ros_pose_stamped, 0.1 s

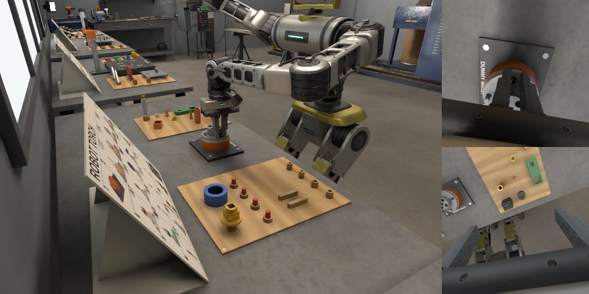R 368 -292 1141, 0 0 -100, -17 -99 0, 110. L 422 42 850, 0 0 -100, 100 -8 0, 14. Base. Camera 814 836 1236, -40 -81 -44, -89 45 -2
right_pose: {position: {x: 0.3676, y: -0.2919, z: 1.1409}, orientation: {x: 0.996, y: -0.085, z: 0.000, w: 0.002}}
right_gripper: {position: 0.1100}
left_pose: {position: {x: 0.4219, y: 0.0415, z: 0.8497}, orientation: {x: 0.736, y: 0.677, z: -0.001, w: 0.001}}
left_gripper: {position: 0.0135}
base: {forward: 0.0000, left: 0.0000, turn_left: 0.000}

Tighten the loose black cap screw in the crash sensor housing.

right_pose: {position: {x: 0.3675, y: -0.2920, z: 1.1405}, orientation: {x: 0.996, y: -0.085, z: 0.000, w: 0.002}}
left_pose: {position: {x: 0.4179, y: 0.0414, z: 0.8497}, orientation: {x: 0.543, y: 0.840, z: -0.001, w: 0.001}}
base: {forward: -0.0001, left: 0.0000, turn_left: 0.000}
